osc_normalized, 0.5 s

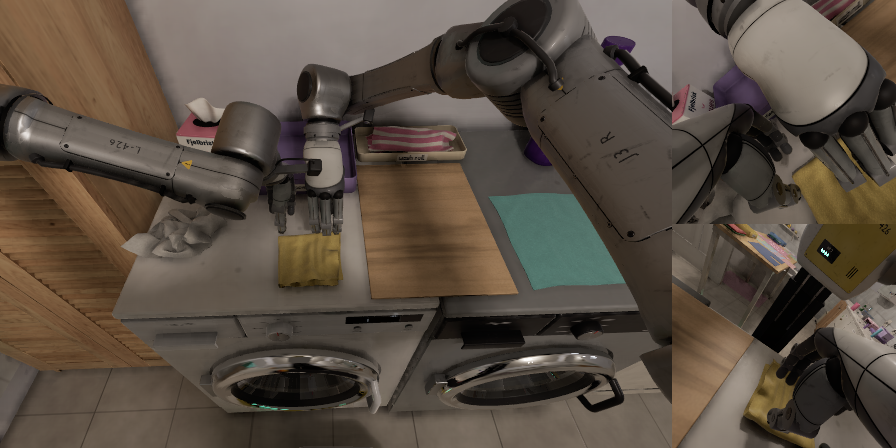R 559 9 77, -10 0 -100, -100 -1 10, 39, tips 14 23 134, 25 79 135, 7 78 135, -11 79 131. L 561 101 77, -21 0 -98, -98 -1 20, 40, tips 14 -23 134, 25 -79 136, 7 -79 135, -11 -79 131. Base. Head 0 49. Camera 136 1 547, 65 0 -76, 0 -100 0

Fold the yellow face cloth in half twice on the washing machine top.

[-0.039, -0.092, 0.025, 0.015, 0.037, -0.351, 0.24, 0.000, 0.000, 0.000, 0.000, 0.000, 0.000, 0.000, 0.000, 0.000, 0.000, 0.000, 0.000, -0.009, 0.095, 0.015, -0.003, -0.035, -0.066, 0.23, 0.000, 0.000, 0.000, 0.000, 0.000, 0.000, 0.000, 0.000, 0.000, 0.000, 0.000, 0.000, 0.000, 0.000, 0.000, 0.000, 0.000]
